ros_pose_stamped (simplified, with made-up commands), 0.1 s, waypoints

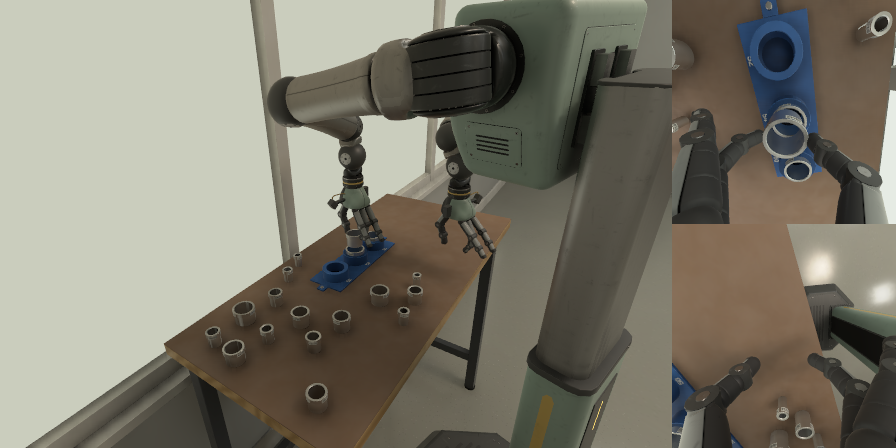R 283 -151 86, -2 0 -100, -100 1 2, 54, tips 0 -37 145, 23 103 129, 0 35 147, -23 103 129. L 507 36 109, -3 1 -100, 100 0 -3, 46, tips 0 34 145, 23 -86 142, 0 -30 146, -23 -89 140. Base. Camera -272 716 645, 71 -55 -44, -63 -77 -5
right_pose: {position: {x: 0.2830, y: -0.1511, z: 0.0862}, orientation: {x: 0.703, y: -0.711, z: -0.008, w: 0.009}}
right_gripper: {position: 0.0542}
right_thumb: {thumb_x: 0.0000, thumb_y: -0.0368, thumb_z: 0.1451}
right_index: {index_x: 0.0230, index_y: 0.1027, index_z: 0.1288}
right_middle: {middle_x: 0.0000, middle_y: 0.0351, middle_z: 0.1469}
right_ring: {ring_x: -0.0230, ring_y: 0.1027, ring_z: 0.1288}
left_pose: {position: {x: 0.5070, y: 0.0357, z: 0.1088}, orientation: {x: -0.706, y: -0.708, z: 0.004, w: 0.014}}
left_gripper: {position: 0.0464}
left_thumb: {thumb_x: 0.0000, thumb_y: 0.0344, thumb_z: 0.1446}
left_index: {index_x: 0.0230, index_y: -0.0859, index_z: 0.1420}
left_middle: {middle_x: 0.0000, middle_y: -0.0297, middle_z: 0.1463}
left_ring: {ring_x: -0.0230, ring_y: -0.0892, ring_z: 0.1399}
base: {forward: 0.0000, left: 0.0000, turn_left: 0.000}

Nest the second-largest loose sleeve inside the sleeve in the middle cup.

right_pose: {position: {x: 0.2829, y: -0.1509, z: 0.0863}, orientation: {x: 0.698, y: -0.716, z: -0.007, w: 0.007}}
right_gripper: {position: 0.0530}
right_thumb: {thumb_x: 0.0000, thumb_y: -0.0362, thumb_z: 0.1451}
right_index: {index_x: 0.0230, index_y: 0.1027, index_z: 0.1289}
right_middle: {middle_x: 0.0000, middle_y: 0.0346, middle_z: 0.1472}
right_ring: {ring_x: -0.0230, ring_y: 0.1027, ring_z: 0.1289}
left_pose: {position: {x: 0.5121, y: 0.0306, z: 0.1002}, orientation: {x: -0.707, y: -0.707, z: 0.005, w: 0.010}}
left_gripper: {position: 0.0319}
left_thumb: {thumb_x: 0.0000, thumb_y: 0.0244, thumb_z: 0.1427}
left_index: {index_x: 0.0230, index_y: -0.0893, index_z: 0.1397}
left_middle: {middle_x: 0.0000, middle_y: -0.0157, middle_z: 0.1423}
left_ring: {ring_x: -0.0230, ring_y: -0.0896, ring_z: 0.1399}
base: {forward: -0.0002, left: 0.0001, turn_left: 0.000}
